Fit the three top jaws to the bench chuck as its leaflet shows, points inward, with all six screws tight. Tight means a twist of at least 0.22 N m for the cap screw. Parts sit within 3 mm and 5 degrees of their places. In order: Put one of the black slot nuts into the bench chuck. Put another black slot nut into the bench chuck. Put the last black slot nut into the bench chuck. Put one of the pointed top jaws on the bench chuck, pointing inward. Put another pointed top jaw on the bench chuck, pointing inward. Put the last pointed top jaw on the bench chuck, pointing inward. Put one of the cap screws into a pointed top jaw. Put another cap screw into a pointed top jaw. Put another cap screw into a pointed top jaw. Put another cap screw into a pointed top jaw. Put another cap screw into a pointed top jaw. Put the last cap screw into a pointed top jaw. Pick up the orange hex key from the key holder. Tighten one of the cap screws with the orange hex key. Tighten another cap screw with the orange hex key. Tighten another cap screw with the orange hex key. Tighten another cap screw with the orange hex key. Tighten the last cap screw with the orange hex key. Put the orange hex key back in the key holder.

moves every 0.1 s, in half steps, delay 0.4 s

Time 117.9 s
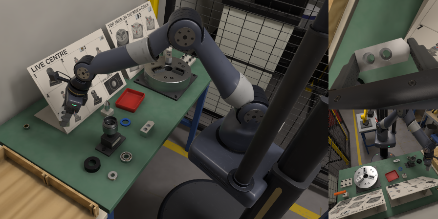C542 R428676430458590491475498597076e525580430

R591490536498464499500
R565496525498476499500
R539498515497486501500
R519500506500492500500
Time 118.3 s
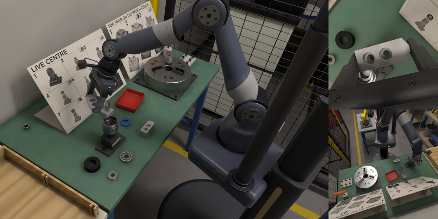C542 R453669440465591478445499584076e541568437

R510498503
R506498502
hold
hold
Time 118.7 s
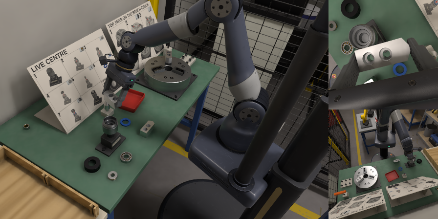C542 R467668446469590470430500572076e549564441

hold
B501498500
B503491500
B505482500
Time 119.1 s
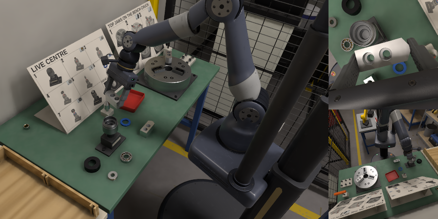C542 R469668446470591470429500571076e549564441

B508472500
B511464500
B513456500
B515449500
B517444500
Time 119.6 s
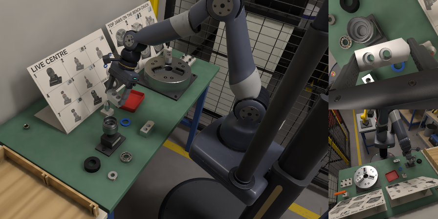C542 R470668449470591470429500571076e551564444

B518440500
B519436499
B519436499
B519436500
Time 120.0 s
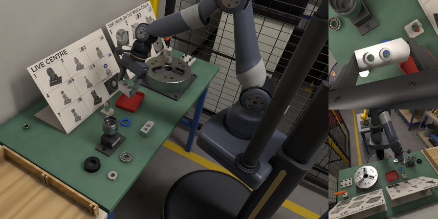C542 R480668467470591470429500571076e561564462

B519438500
B518440500
B517444500
B514452500
